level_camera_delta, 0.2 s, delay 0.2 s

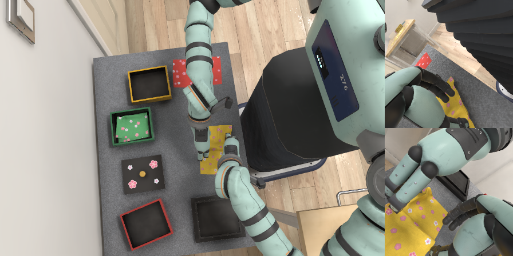R 19 873 134, 0 100 0, -3 0 -100, 36, tips 12 16 104, 18 63 106, 3 64 105. L 98 875 116, 0 100 0, -2 0 -100, 36, tips 13 -15 104, 18 -64 105, 4 -64 105. Base. Camera 918, -2 98 21, 100 2 0

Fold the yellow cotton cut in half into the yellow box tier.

R507514493500500500501t500500500i500500500m500500500 L497511510500500500499t500500500i500500500m500500500 B500500500
